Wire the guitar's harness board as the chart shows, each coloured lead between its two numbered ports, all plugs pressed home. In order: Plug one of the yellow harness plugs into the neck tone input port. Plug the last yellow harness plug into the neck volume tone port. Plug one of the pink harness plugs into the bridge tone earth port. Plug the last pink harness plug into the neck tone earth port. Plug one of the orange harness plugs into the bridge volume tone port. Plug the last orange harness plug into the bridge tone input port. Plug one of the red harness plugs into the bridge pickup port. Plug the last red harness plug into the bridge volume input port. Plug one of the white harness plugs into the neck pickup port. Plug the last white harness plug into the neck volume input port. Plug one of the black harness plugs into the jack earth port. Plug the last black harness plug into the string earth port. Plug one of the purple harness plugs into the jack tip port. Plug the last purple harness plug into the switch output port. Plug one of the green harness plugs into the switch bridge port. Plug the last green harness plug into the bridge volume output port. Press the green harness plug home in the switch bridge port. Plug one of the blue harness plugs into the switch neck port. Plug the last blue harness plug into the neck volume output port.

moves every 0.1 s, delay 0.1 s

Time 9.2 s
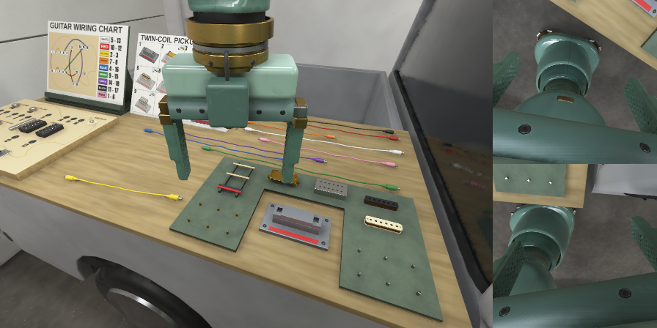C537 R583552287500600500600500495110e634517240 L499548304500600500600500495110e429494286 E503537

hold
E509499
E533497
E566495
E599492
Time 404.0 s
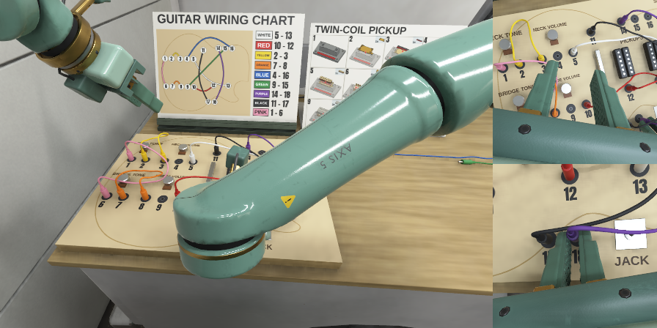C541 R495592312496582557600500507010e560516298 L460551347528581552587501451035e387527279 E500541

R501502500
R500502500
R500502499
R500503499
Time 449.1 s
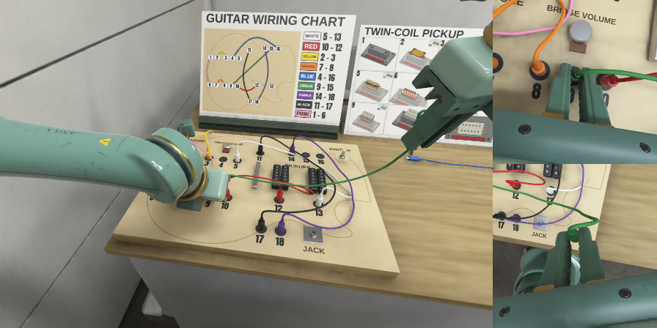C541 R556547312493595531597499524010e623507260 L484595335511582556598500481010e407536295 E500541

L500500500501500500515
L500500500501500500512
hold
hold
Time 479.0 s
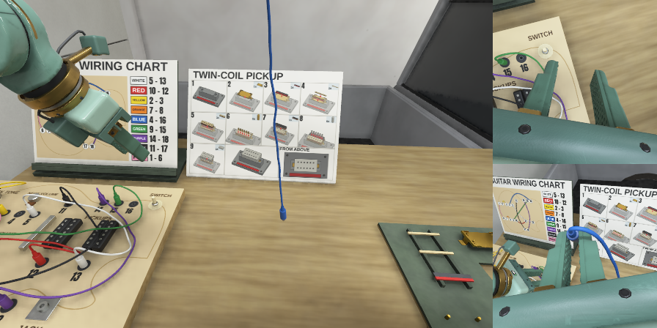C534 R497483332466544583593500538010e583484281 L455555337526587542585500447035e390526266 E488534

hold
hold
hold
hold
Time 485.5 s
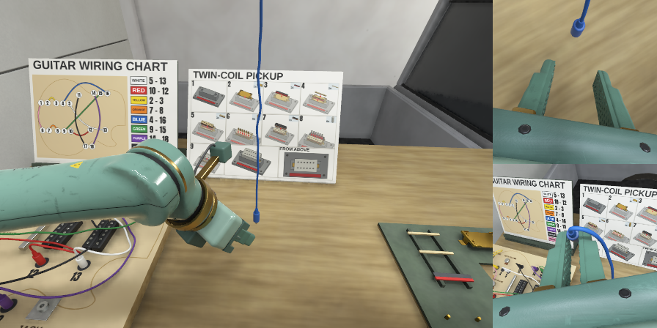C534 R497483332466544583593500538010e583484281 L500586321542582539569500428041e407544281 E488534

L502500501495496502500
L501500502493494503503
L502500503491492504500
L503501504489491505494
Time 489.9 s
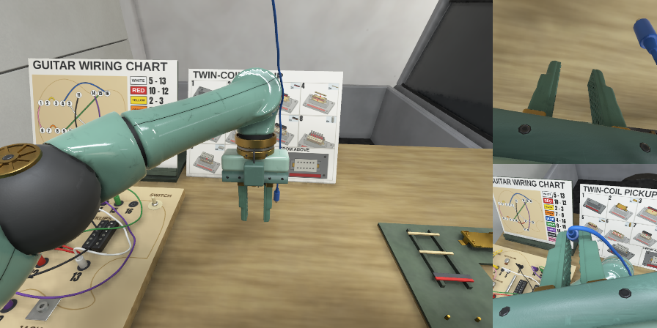C534 R497483332466544583593500538010e583484281 L506587329501598478599496489030e456536288 E488534

L495501495511509495500
L494501494512510494500
L493500494512510494500
L494499494512510495500e469511498
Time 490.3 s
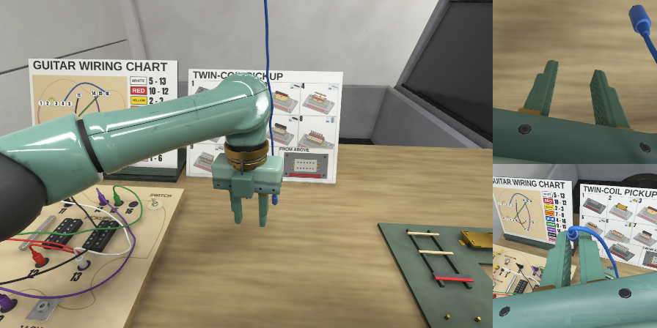C534 R497483332466544583593500538010e583485281 L504587327506600493596492475035e441537289 E488534

L494499494512510495504
L494500495512511494500
L494500495512511494500
L495500494512510495500
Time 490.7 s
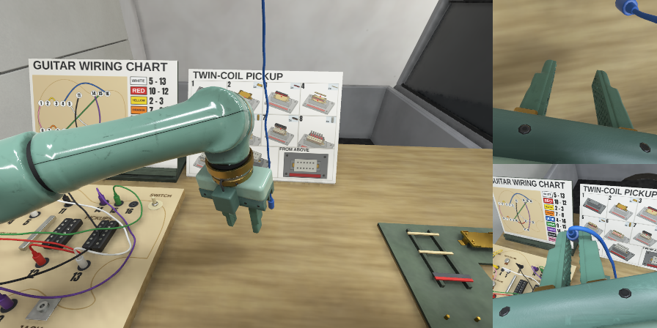C534 R497483332466544583593500538010e583485281 L501587325515598511590491458039e428542288 E488534

L495499494513510495500
L494499494513510494500
L494499494512510494504
L495499494512510495500
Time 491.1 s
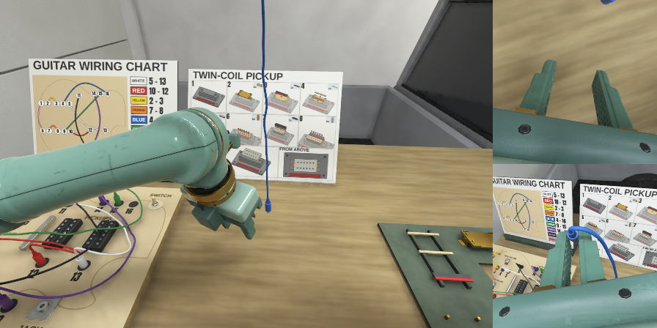C534 R497483332466544583593500538010e583485281 L499587323526593526582493443039e417548285 E488534

L495499494511510495500
L496499494510509496500
L497499495508507497500
L498500497505504498500
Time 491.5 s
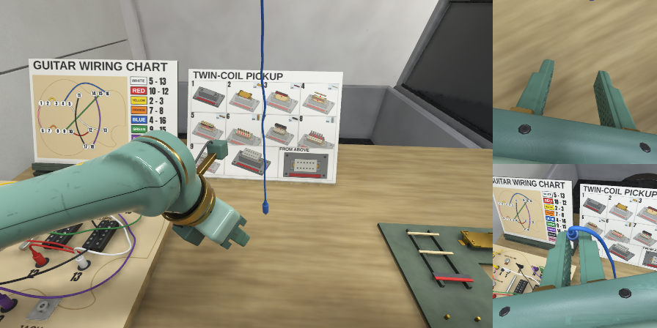C534 R497483332466544583593500538010e583485281 L497586320537585536573498431043e409556281 E488534

L499500498503503498503
hold
L500500499501500500495
hold
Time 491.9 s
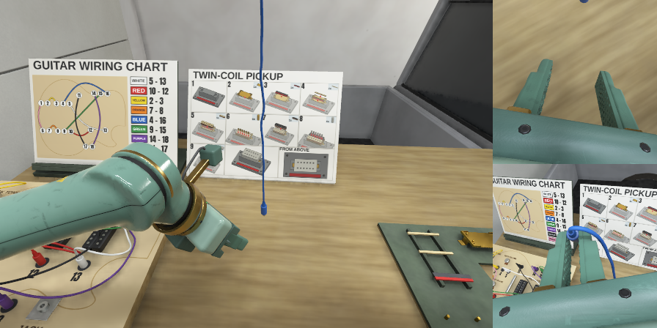C534 R497483332466544583593500538010e583484281 L496586320541582539569500428046e406559279 E488534

L500499499500500500500
L500499500
hold
hold
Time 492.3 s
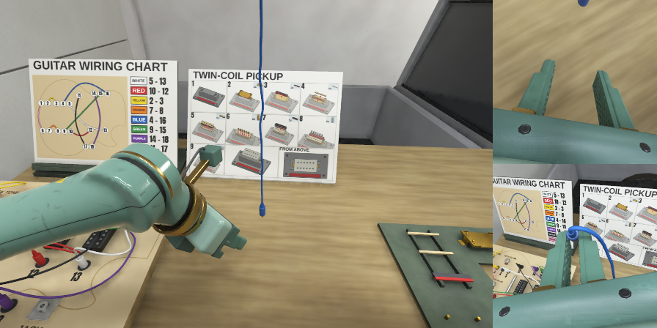C534 R497483332466544583593500538010e583484281 L496586320541582540569500428041e406558279 E488534

hold
hold
hold
hold
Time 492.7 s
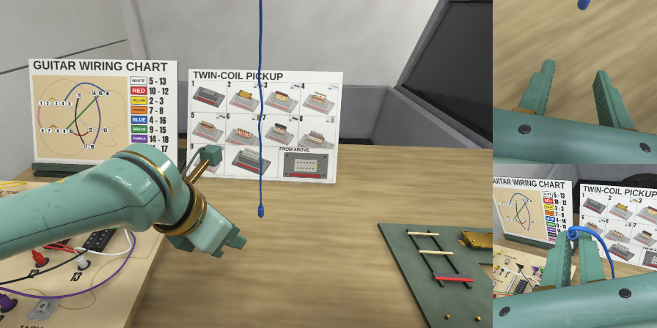C534 R497483332466544583593500538010e583485281 L496586320541582540569500428041e406559279 E488534

hold
hold
hold
hold
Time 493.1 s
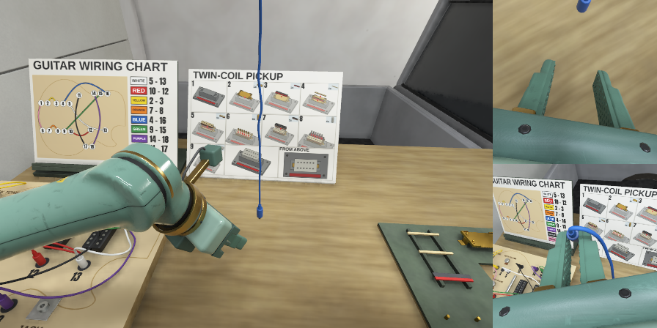C534 R497483332466544583593500538010e583485281 L496587320541582540569500428041e406559279 E488534

hold
hold
hold
hold
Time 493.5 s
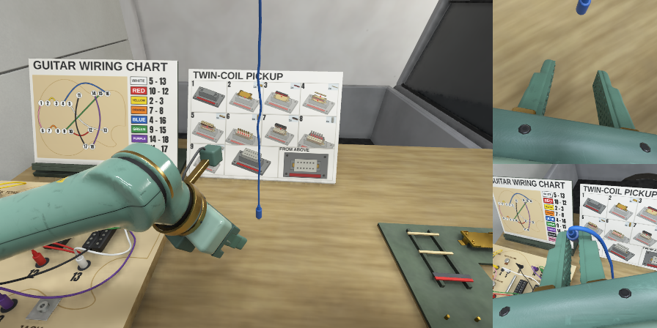C534 R497483332466544583593500538010e583485281 L496587320541582540569500428041e406559279 E488534

hold
hold
hold
hold
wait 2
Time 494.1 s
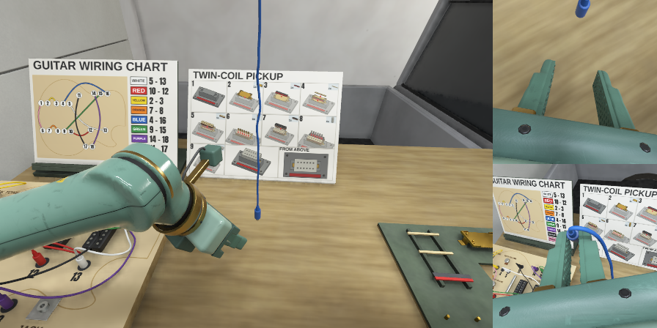C534 R497483332466544583593500538010e583485281 L496587320541582540569500428041e406559279 E488534

hold
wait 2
L502500501
L504500502500500499503
L506500505501500499500
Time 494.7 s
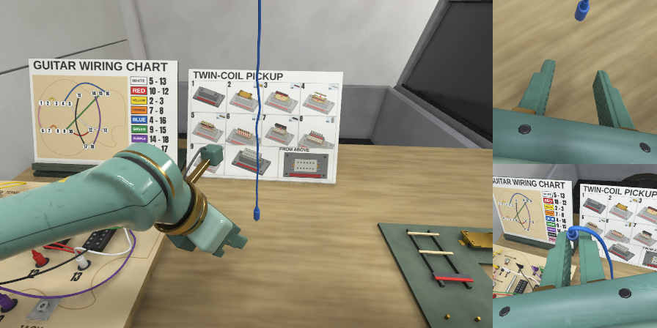C534 R497483332466544583593500538010e583485281 L497587320541582540569500428043e406559279 E488534

L508499509501500499491
L511500512502500499500
L513500514502500498500
L515500515502500498497
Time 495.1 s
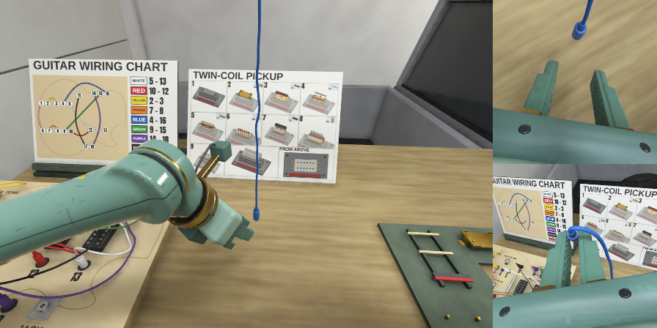C534 R497483332466544583593500538010e583484281 L501587324543581541569500428035e410560281 E488534

L514500514502500498495
L512500512
L510499510501500498500
L507499507
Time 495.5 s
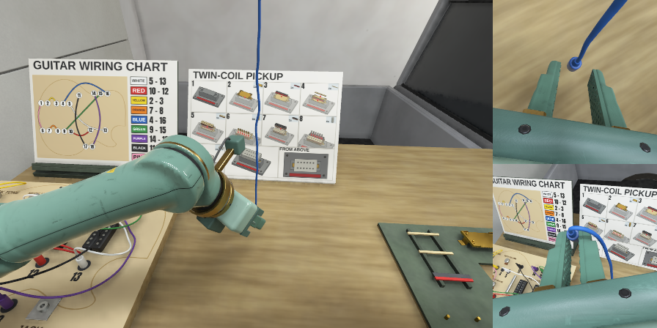C534 R497483332466544583593500538010e583484281 L507587330545579542569500428030e415561283 E488534

L504500504501500499500
hold
hold
hold
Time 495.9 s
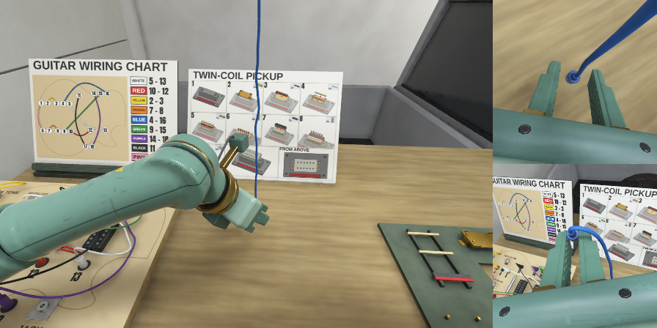C534 R497483332466544583593500538010e583484281 L508587332546578543569499428030e417562283 E488534

L500499499500500500470
hold
hold
hold
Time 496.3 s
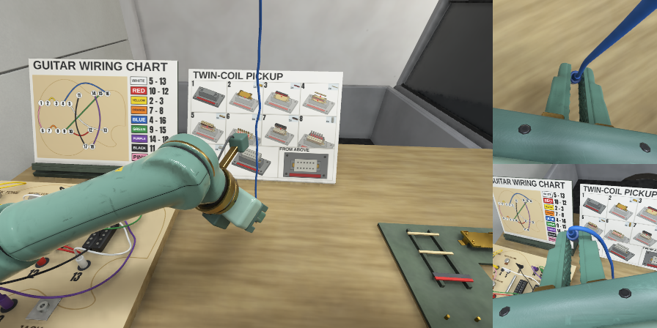C534 R497483332466544583593500538010e583485281 L508587332546578543569499428010e417562283 E488534

L500500500
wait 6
L497497500500499500500
L494495502500497500500
R502502499 L490493504500495501500
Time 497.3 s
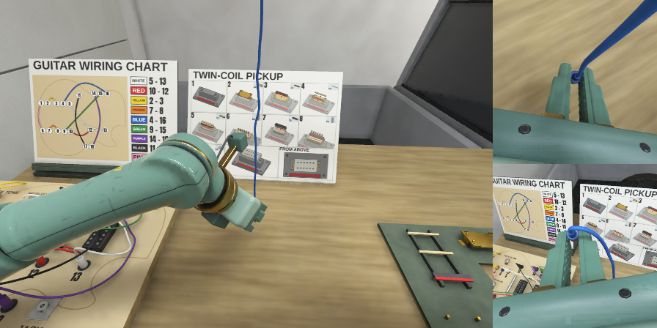C534 R497483332466544583593500538010e583484281 L507586332545578543570499429010e417562283 E488534

R504506500499499499500 L485491506500494501500
R507512501497499498500 L480487507499491500500
R509517501495499498500 L476484509499489500500
R512523501494499497500 L473483510499488501500
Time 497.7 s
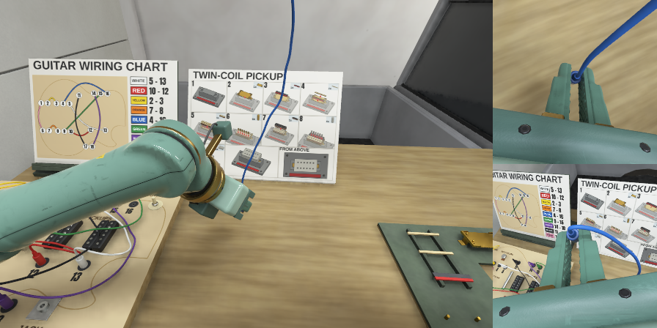C534 R499487332466547582592500539010e585486282 L500582335540578548578499437010e414558283 E488534

R516528502493499497500 L473482510499488501500
R517531502493499497500 L473483510499488501500
R517532501492498496500 L473483510499488501500
R517533501492498496500 L472482511499487500500
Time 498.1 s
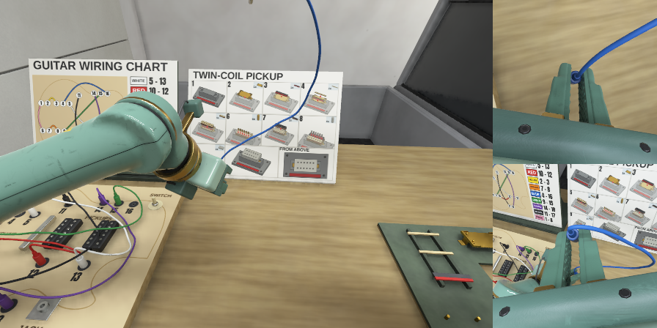C534 R505500333467556576591500541010e591491284 L488575340530580553588499452010e409551282 E488534

R518533501492499496500 L472482510499487500500
R518533502492499496500 L472483510499488501500
R518532502492498496500 L473482510499488501500
R518532502493498496500 L473482510499488501500
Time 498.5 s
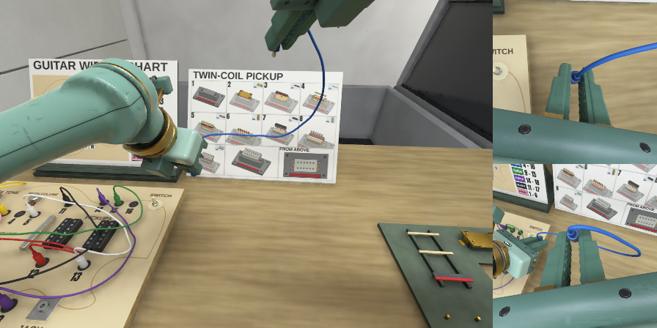C534 R513514334468566568590499543010e598497287 L476567345519581556595499469010e405545280 E488534

R518532502493499496500 L472483509500487501500
R517532501492499496500 L473484508500488501500
R517531501492499496500 L474484508499489500500
R518532502492498496500 L479486507499490500500
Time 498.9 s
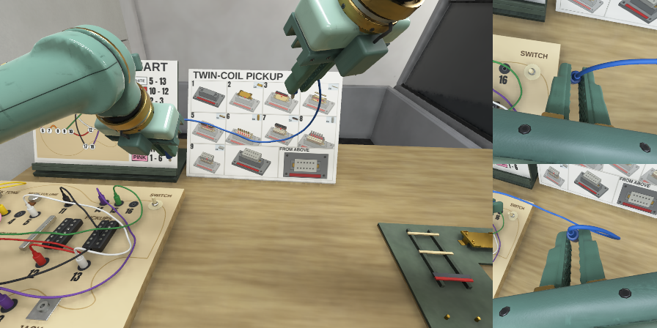C534 R521528335471575559589499545010e605504288 L464560349508581558599500487010e403538278 E488534

R518531502493498497500 L483489506499492501500
R518531502493499497500 L488491504500494501500
R517529501493499496500 L493494502500496500500
R514524500494499496500 L496497500
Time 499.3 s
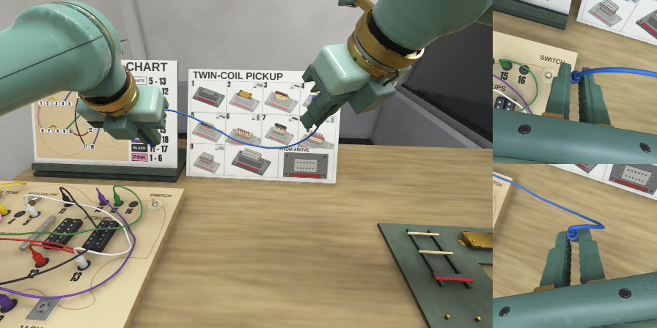C534 R528542336473582550588500547010e610511288 L457556351501582557600500498010e402534277 E488534

R511520500495499497500
R508513500 L500499499
R506508500498500499500
R503504499
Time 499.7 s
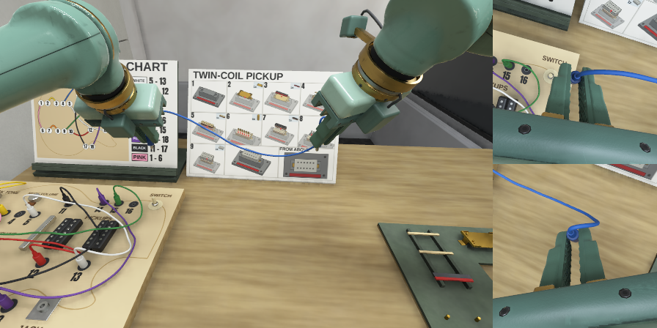C534 R533550337476586545588499548010e613515288 L457556351501582557600500499010e402533277 E488534

hold
hold
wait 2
B500504499
B500512497
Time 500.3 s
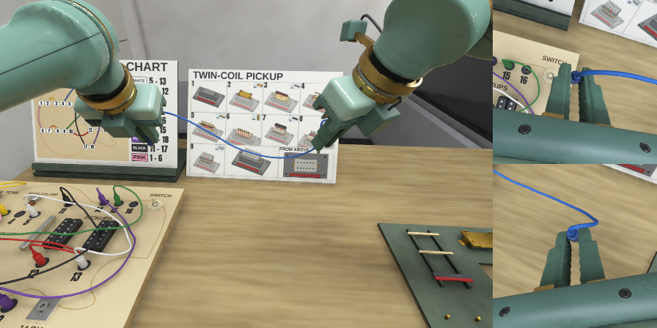C534 R533551337476587544588499548010e613516288 L457556351501582557600500499010e402533277 E488534

B500520496
B500528494
B500536492
B500543490
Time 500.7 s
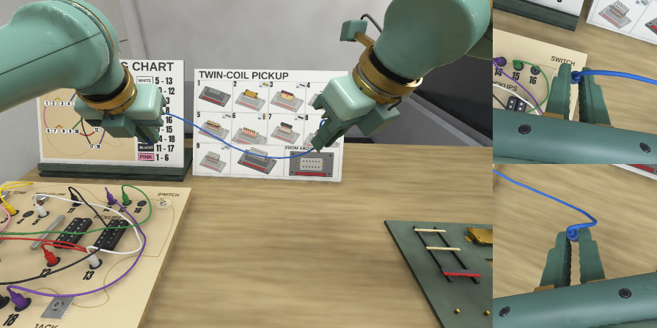C534 R533551337476587544588500548010e613516288 L457555351501582557600500499010e402533277 E488534

B500550489
B501555488
B501559487
B501562486
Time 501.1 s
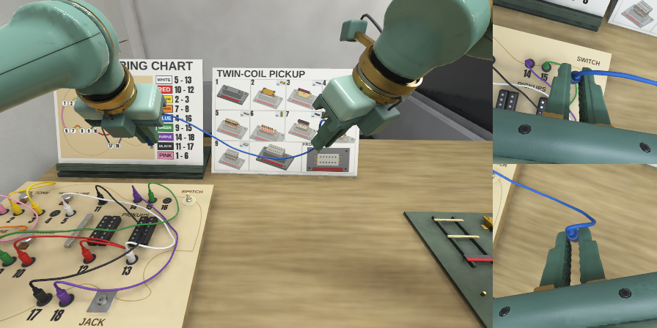C534 R533550337476587544588500548010e613516288 L457555351501582557600500499010e402533277 E488534

B501565485
B500567485
B500566485
B501565486
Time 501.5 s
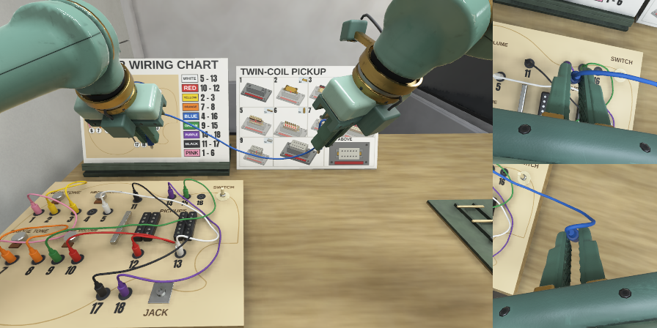C534 R533551337476587544588500548010e613516288 L457556351501582557600500499010e402533277 E488534

B501563486
B500559487
B500554488
B501549489
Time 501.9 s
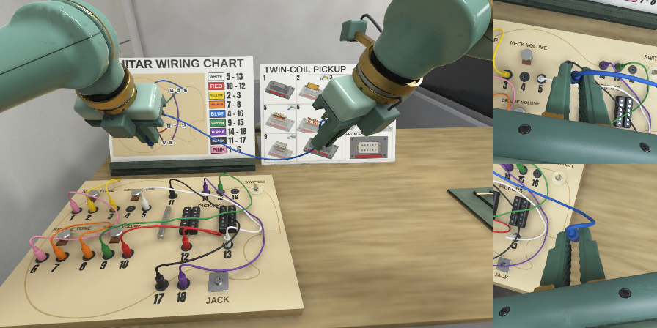C534 R533551337476587544588499548010e614516288 L457556351501582557600500498010e403533277 E488534

B501542490
B500535492
L502499500 B500528494
R501499499 B500519496
